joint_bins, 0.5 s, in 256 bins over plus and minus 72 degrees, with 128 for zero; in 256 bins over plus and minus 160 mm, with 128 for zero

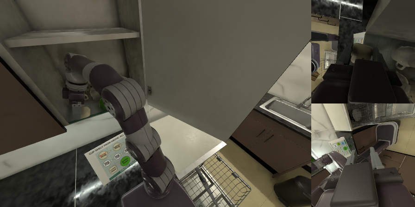R joints 59 36 15 90 -158 -79 109, 288 -404 1207, 1 70 -71, -1 -71 -70, 42. L joints 110 24 -18 84 158 -82 -109, -162 553 1482, -40 -1 -92, 1 100 -1, 62. Torso joints 935. Base. Head 60 40. Camera -18 74 1821, 38 66 -64, 87 -50 0

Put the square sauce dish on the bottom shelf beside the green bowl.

128 128 128 128 128 128 128 114 125 143 128 108 128 121 129 141 128 128 128 128 128 128
